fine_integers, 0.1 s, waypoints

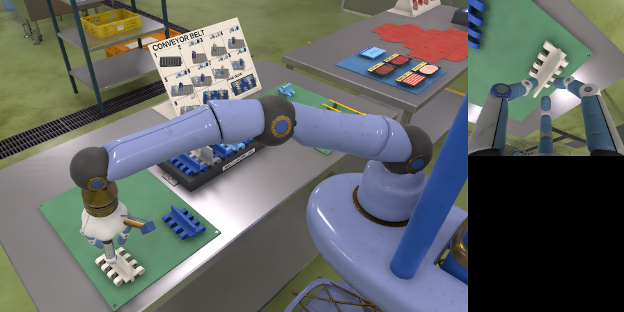R 402 567 84, 17 0 -98, -6 100 -1, 31, tips 0 -23 147, 20 12 146, -21 12 146. Base. Camera -137 717 725, 56 -54 -62, -69 -72 0
40188,56747,8417,-851,29645,-9,3079,0,-2318,14674,2040,1153,14649,-2052,1159,14623,0,0,0

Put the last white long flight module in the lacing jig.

40257,56724,6804,-807,29687,-24,3090,0,-2282,14671,1960,1166,14640,-1971,1171,14614,-18,42,0
